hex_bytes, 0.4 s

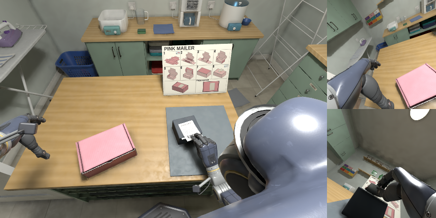R 142 634 328, -34 29 89, -10 -96 27, 0, tips 15 41 124, 24 52 125, 6 53 125, -10 43 56, -22 41 51. L -369 426 222, 6 98 18, 47 13 -87, 96, tips 15 16 120, 21 -110 122, 4 -111 123, -12 -111 120, -28 -108 99. Base. Head -32 52. Camera 1592, 0 79 62, 100 0 0

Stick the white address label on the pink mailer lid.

8058697F4800800800FFF800800800800800800800800800800800800800800800800800800800800800000800800800800800800800800800800800800800800800800800800800800
